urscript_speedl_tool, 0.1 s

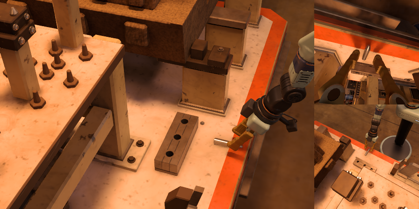R 179 893 841, -45 88 17, -35 0 -93, 38. Camera 934, -2 68 74, 100 3 0

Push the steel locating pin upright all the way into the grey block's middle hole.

speedl(in_tool([0.008, 0.001, 0.048, 0.00, 0.00, 0.00]), a=5)
rq_move(159)
